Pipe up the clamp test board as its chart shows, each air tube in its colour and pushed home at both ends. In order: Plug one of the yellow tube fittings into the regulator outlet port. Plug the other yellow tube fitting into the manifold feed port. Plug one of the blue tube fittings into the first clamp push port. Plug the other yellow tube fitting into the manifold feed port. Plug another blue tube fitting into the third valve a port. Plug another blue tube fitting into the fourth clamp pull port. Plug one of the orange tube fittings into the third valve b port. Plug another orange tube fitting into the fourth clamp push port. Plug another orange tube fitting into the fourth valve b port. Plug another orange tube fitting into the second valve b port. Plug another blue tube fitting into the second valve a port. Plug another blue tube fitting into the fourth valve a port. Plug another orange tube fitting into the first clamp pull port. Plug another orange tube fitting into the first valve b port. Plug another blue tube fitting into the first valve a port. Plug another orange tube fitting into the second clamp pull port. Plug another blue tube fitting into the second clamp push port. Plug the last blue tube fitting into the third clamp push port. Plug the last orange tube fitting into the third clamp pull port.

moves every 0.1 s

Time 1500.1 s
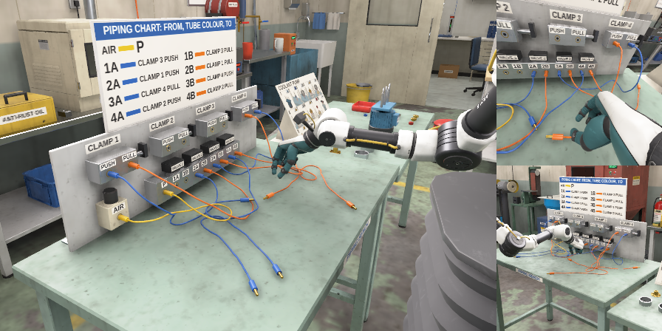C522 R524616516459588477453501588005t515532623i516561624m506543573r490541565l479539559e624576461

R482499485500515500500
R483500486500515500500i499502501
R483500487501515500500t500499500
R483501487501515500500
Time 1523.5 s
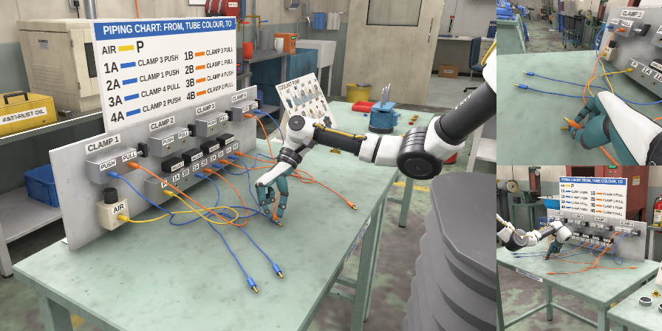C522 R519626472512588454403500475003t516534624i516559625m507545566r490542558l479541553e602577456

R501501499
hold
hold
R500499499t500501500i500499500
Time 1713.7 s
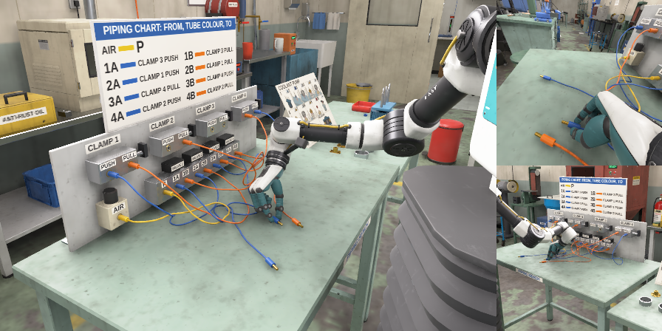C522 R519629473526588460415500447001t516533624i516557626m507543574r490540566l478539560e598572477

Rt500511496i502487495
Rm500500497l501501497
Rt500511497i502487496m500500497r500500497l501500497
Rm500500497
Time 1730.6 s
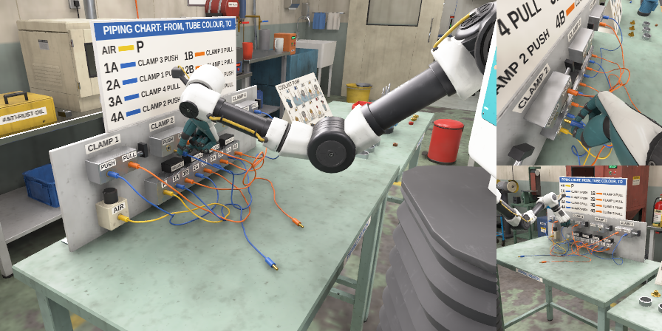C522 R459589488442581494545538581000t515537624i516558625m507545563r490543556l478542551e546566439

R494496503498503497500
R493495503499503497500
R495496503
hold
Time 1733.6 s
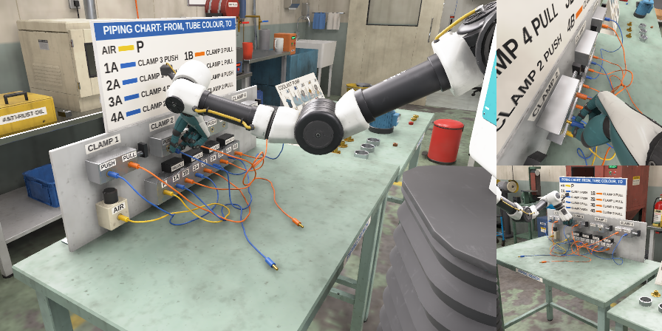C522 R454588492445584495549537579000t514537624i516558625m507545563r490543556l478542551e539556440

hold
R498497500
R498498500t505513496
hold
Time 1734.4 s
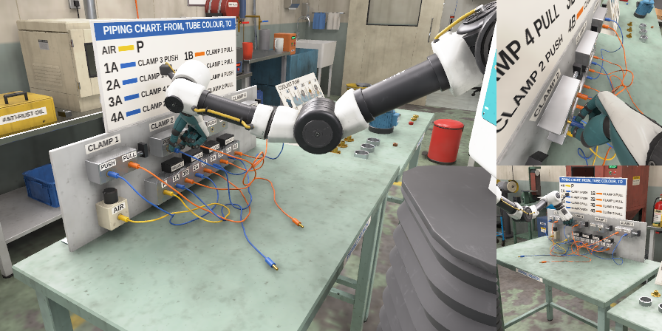C522 R453588492445583495549537579000t515536624i516558625m507545563r490543556l478542551e539556440

hold
R500497499
hold
R499498500
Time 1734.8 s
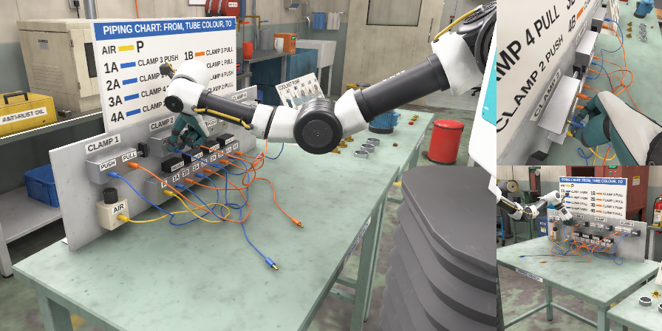C522 R453588492445583495549537579000t516536624i516558625m507545563r490543556l478542551e538556440

R498498500
hold
R499497500
hold
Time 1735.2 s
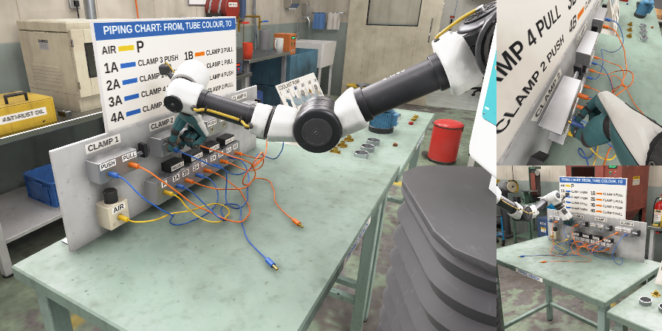C522 R453587492445584495549537579000t515536624i516558625m507545563r490543556l478542551e538555440

hold
hold
R500498499t502507498i501493498
Rt501500500i500499500
Rt500498500i500502500
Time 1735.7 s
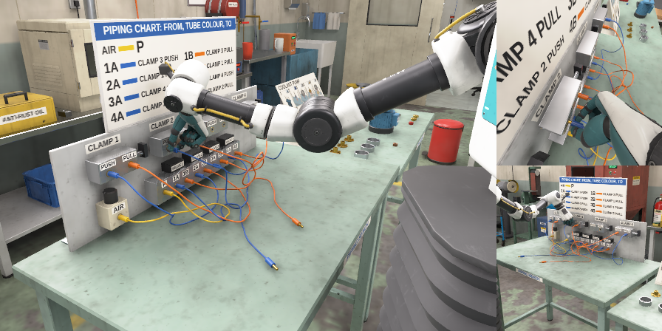C522 R453587492445583495549537579002t515536624i516559626m507545563r490543556l478542551e538555440

Rt500496500i499504500
R501498499499500500500t500496500
hold
Rt500497500i500501500m500501503r500499502l500499501
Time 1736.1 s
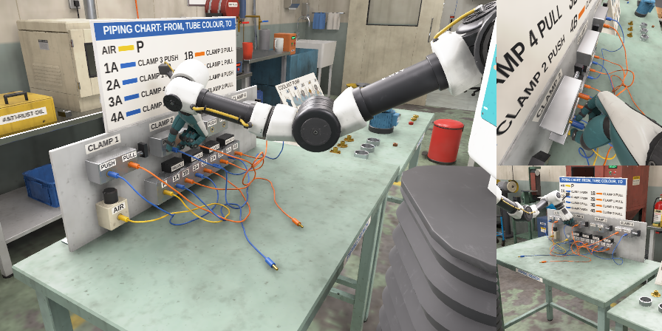C522 R452587492445583494549538578007t515532624i515563626m507545563r490543556l478542551e538555441

Ri500501500m500499507r500498506l501497503
Rm500499504r500498504l501498506
Rm500499506r500498506l500499504
Rm500499505r500499505l500500502
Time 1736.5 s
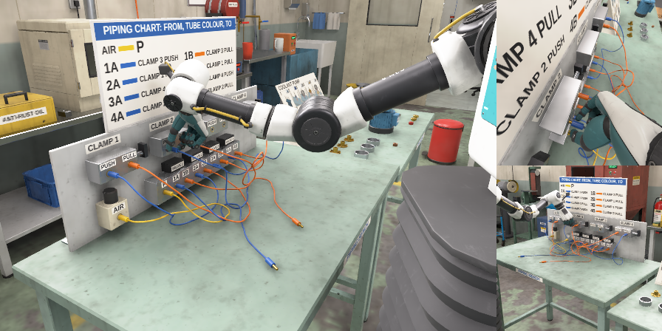C522 R453587492445583494549538578009t515530624i515564626m507544570r490541562l478540556e538555441

Rr500499505l500500502
R502497497503501499500r500500502
R505497495507502496500m500500502r500500501
R507498492511502494500l500500502
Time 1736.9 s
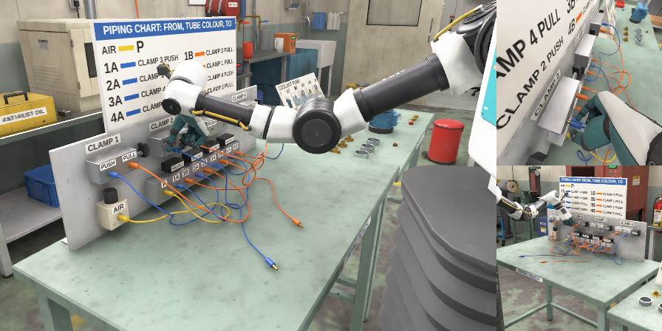C522 R454587491448586500552531580008t515530624i515564626m507543574r490540566l478540558e538555439

R508497492512502493500
R508497492512502493500
R508497493512502494500l501499501
R506499493512502494500
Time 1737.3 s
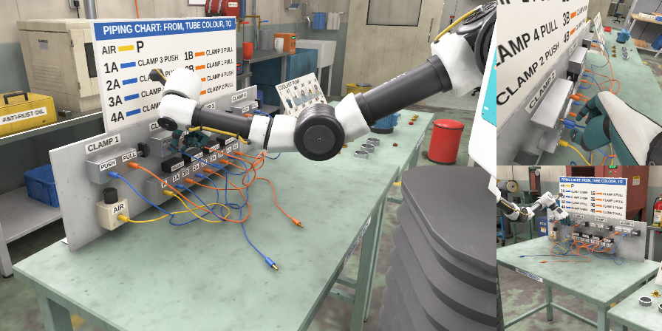C522 R456587489456588514556515582008t515530624i515564626m507543574r490540566l478539559e538557434

R502499495512503493500
R500498496509502495500
R500498498505501497500
hold
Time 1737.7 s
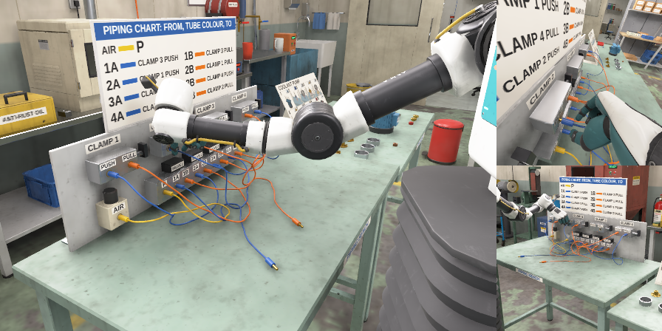C522 R457587489463589527558500581008t515530624i515564626m507543574r490540566l479539560e536555430

R501498499
hold
Rt500504500i500494500
R502498498
R503499498t500504500i501494500
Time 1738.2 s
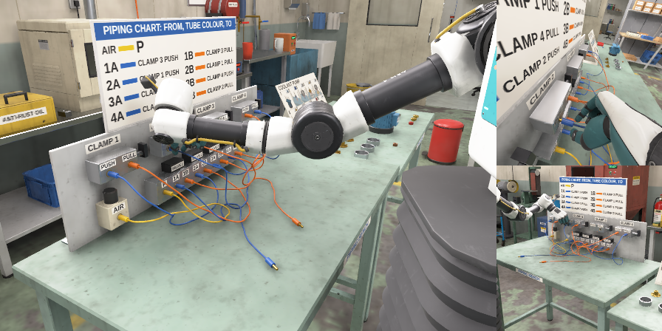C522 R457587489463589527558500581004t515533624i515560626m507543574r490540566l479539560e536555430

Rt500504500i501494500
Rt500504500i501494500
Rt500504500i501494499
Rt500504500i501493499
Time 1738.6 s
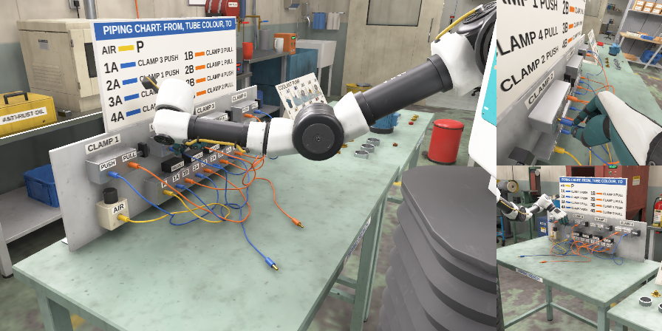C522 R457588489463589527558500581000t515537624i516554626m507543574r490540566l479539560e536556430

Rt500504500i501494498
Rt500504500
Rt500505500
Rt500502499i500497499
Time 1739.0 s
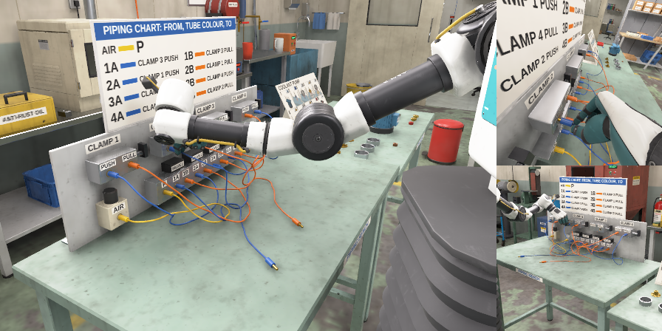C522 R457587489463589527558500581000t515539625i516554626m507543574r490540566l479539560e536556430

Rt501513495i502486495m500500498r500500499l500501499
Rt502522490i504475489m500500497r500500497l500500497
Rt504530486i506469484m500500497
Ri506470485m500500497r500500497l501500497
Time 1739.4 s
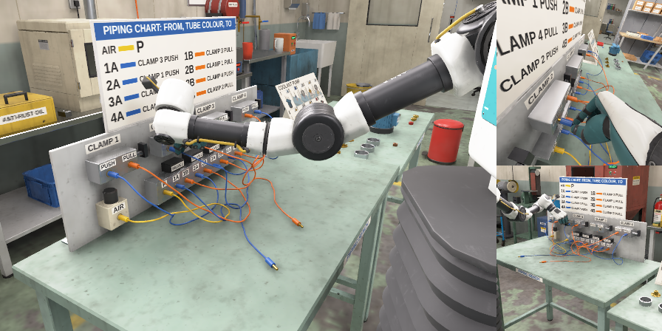C522 R458587489463589527558500581000t515539625i517553626m507543572r490540563l479539557e536556430

R499498499m500500497r500500497l501501497
R497499500m500500497
R497498500m500500497r500500497l500500498
R497498501m500500497r500501497l500500498
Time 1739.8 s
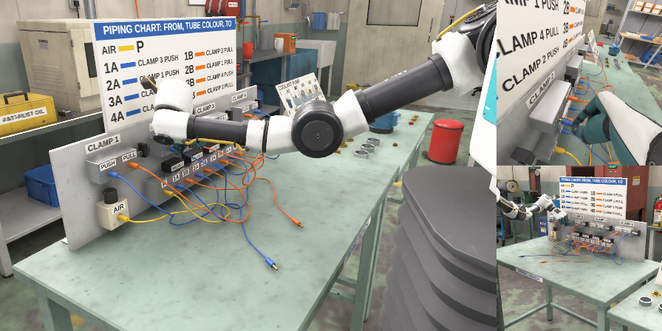C522 R457587489463589527559500581000t515539625i516553626m507543568r490540560l479540554e535555430

R495498501m500500497l500500498
R495498501m500500497r500501498l500501498
R494498502r500501498
R493498502m500501498l500501499
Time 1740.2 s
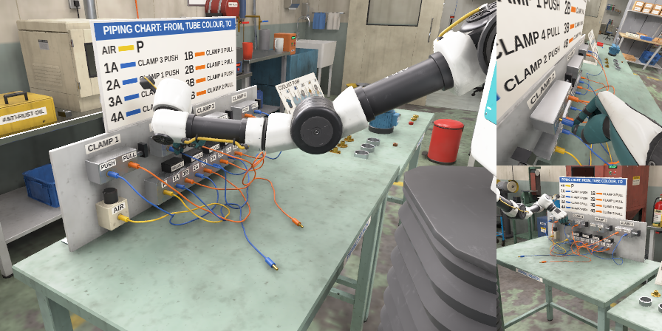C522 R457588489464589527559500581000t515539625i516553626m507543565r490541557l479540552e534553431

R493498503r499501499l500501499
R492498503r499501499
R491498503m500501499
R490498503r500501499
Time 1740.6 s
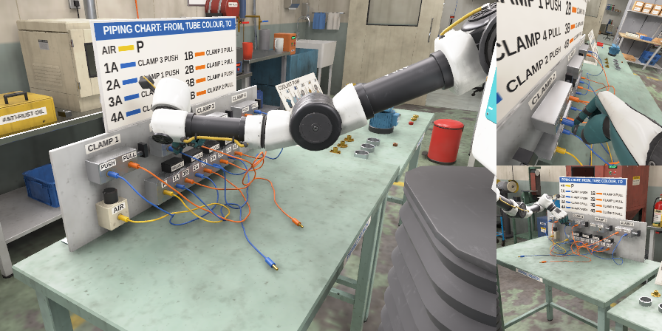C522 R456587489464589527559500581000t515539625i516553626m507545563r490542556l478541551e534551431

R490498504
R491499503
hold
hold
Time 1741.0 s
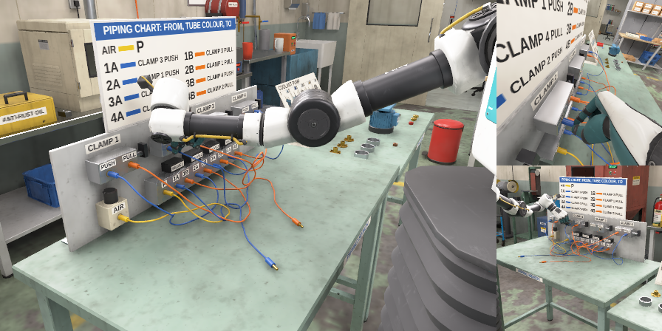C522 R455587490464590527559499581000t515539625i516553626m507545563r490543556l478542551e533550431

R494499501
R496499500
R497499500
R499499499
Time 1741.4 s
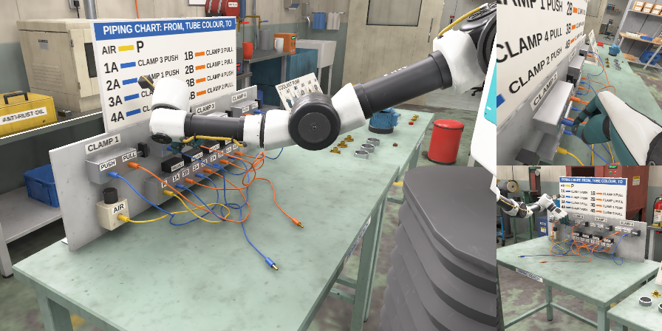C522 R456587490464589527559500581000t515539625i516553626m507545563r490543556l478542551e533551431

R500499498
R500499498
R501499498
R502499498
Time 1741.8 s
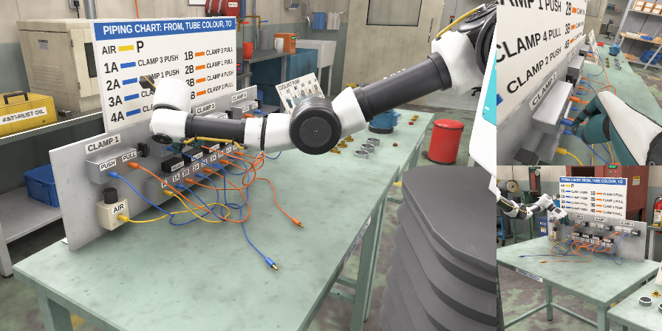C522 R456587489463589527559500581000t515539625i516553626m507545563r490543556l478542551e534553431

R502499498
R503499498
hold
R502499498
